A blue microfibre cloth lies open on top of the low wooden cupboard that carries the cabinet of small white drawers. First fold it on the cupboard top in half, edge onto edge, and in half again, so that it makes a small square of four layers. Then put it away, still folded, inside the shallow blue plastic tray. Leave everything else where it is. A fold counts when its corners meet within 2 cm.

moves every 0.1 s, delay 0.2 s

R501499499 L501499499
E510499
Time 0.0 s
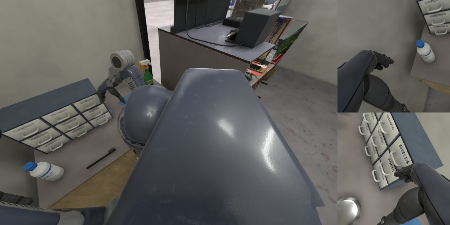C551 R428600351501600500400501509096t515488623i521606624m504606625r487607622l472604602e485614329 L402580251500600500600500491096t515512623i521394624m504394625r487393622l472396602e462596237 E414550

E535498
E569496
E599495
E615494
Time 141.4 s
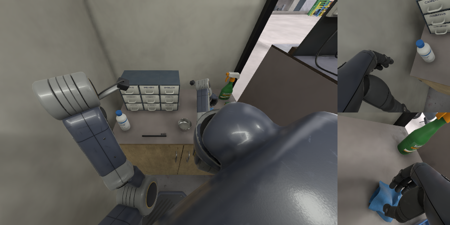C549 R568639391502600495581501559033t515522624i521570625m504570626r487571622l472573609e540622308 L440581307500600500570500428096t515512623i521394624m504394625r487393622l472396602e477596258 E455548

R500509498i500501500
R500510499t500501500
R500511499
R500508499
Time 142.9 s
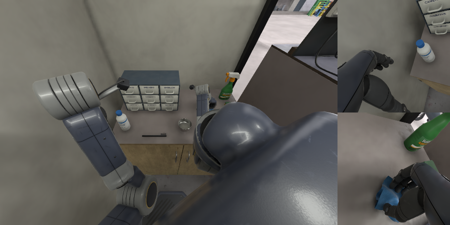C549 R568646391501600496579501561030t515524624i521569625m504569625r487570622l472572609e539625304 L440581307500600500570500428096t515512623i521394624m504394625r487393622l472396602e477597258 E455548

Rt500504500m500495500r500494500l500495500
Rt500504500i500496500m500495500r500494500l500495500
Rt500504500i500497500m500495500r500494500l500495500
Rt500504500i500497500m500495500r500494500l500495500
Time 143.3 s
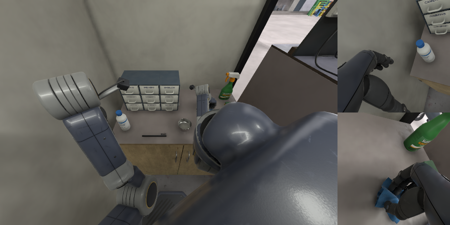C549 R568647391501600497579501561019t515529624i521564625m504562625r487562622l472565609e539625304 L440581307500600500570500428096t515512623i521394624m504394625r487393622l472396602e477597258 E455548

Rt500504500i500497500m500495500r500494500l500495500
Rt500505500i500497501m500495500r500494500l501494500
Rt499505500i500497501m500495500r500494500l501494500
Rt499505500i501496500m500495500r500494499l500494500
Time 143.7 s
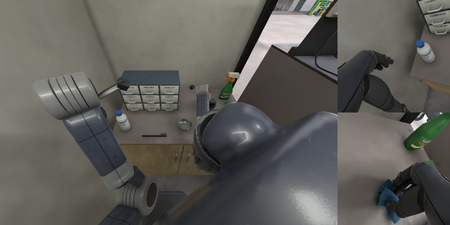C549 R568647391501600497579501561010t516533624i521560625m504557625r487554622l472559609e539625304 L440581307500600500570500428096t515512623i521394624m504394625r487393622l472396602e477597258 E455548

Rt500506500i501494500m500495500l500495500
Rt500507500i500494500m500494500l500495500
Ri500494499m500494499
Rt499504499i500493499
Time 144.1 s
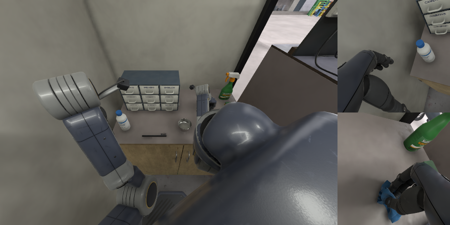C549 R568646391501600497579501561002t515536626i521555626m504552626r487547621l472551609e539625304 L440581307500600500570500428096t515512623i521394624m504394625r487393622l472396602e477597258 E455548

Rt500511497m501496498
Rt501520493i499490497m501494497
R499502498t502528489i498487495m501492496
Rt502529488i498486494
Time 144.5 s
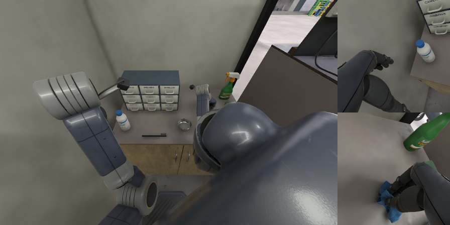C549 R568646391501600497579501561001t516536626i522553626m504550627r487547621l472549609e539625304 L440581307500600500570500428096t515512623i521394624m504394625r487393622l472396602e477596258 E455548

hold
hold
R500496499501500500500t501527490
R500492498t501524491i499487495
R500487498502500500500t501523491
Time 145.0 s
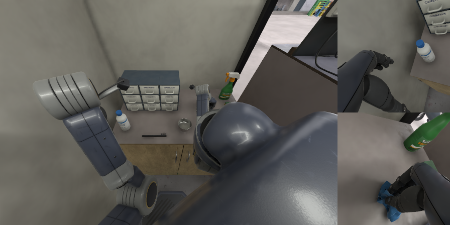C549 R568646391501600497579501561000t516538626i521554626m503550627r487547621l472549609e539625304 L440581307500600500570500428096t515512623i521394624m504394625r487393622l472396602e477596258 E455548

R500482497502499501500t501522492i499488495m501493496
R501478495501497501500t501521492
R501477494501496500500t501520493i499489496
R501485496501497500500
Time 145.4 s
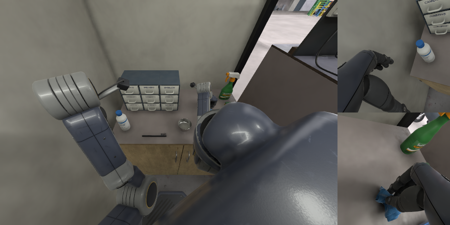C549 R568639390500600499578501562000t516538626i521554626m503550627r487547621l472549609e540624304 L440580307500600500570500428096t515512623i521394624m504394625r487393622l472396602e477596258 E455548

Rm502493497
R500499499
Rt500519493
hold
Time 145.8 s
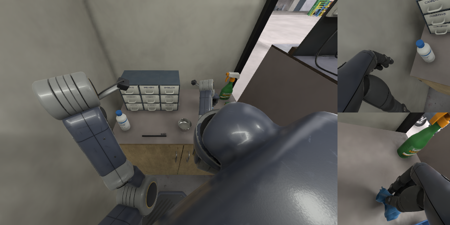C549 R568635389500600500576500565000t516538626i520555627m503551627r487547621l472549609e540624305 L440581307500600500570500428096t515512623i521394624m504394625r487393622l472396602e477596258 E455548

R500497496500499500500
R503487486501493499500
R506478475503486498500
R508481470504483498500
R511489470504483498500
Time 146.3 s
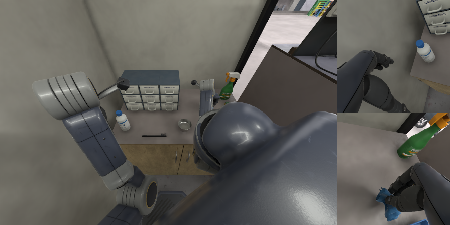C549 R568633387501600500573499568000t516538626i520554627m504551627r487547621l472549609e540625303 L440581307500600500570500428096t515512623i521394624m504394625r487393622l472396602e477596258 E455548

R513493472504483497500
R513495473504483497500
R508499470504483498500
R503502467504484499500
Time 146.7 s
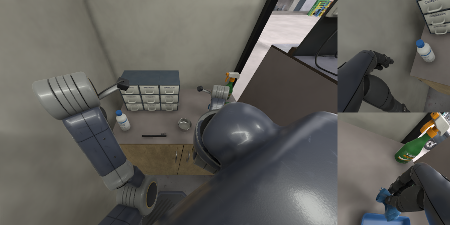C549 R573627375504600507553492584000t516538626i520555627m504551627r487547621l472549609e540629293 L440581307500600500570500428096t515512623i521394624m504394625r487393622l472396602e477596258 E455548

R497508467503487499500
R493514470503490499500
R493517476
R495518482500499500500
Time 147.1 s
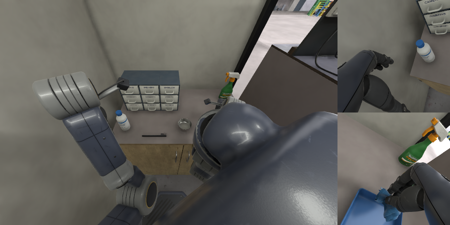C549 R574630361504599514530485594000t517538626i520555627m504550627r487547621l472549609e531633277 L440581307500600500570500428096t515512623i521394624m504394625r487393622l472396602e477596258 E455548

R496517484499500500500
R496514484498500500500
R496512484497500500500
R496511484495500500500
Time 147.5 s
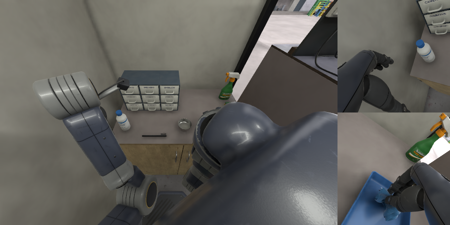C549 R571637353504599515527485595000t517538626i520555627m504550627r487547621l472549609e525633270 L440581308500600500570500428096t515512623i521394624m504394625r487393622l472396602e477596258 E455548

R496510485494500500500
R496509487494500500500
R497507488494500501500
R497506489494500501500
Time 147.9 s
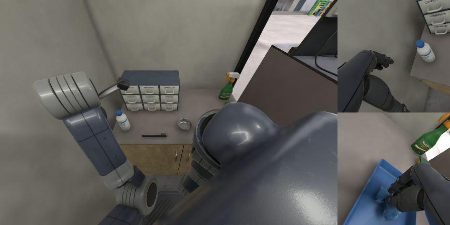C549 R570642347504600508527491596000t517538626i520555627m504550627r487547621l472549609e521632265 L440581308500600500570500428096t515512623i521394624m504394625r487393622l472396602e477596258 E455548

R499503493496500500500
R499501498498500500500
hold
hold
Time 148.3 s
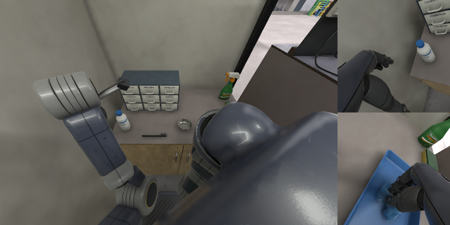C549 R569645343503600500527499596000t517538626i520555627m504550627r487547621l472549609e521632265 L440581308500600500570500428096t515512623i521394624m504394625r487393622l472396602e477596258 E455548

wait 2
Rt501528488i499483493m500491495
R500501499t502534484i499480491m501489494l500501500
Rt501522490i500489495m500497496r500507501l499506501
Rt499499497i501507499m500511498r499515501l498516501
Rt498482499i500517500m499525501r498528502l498524500
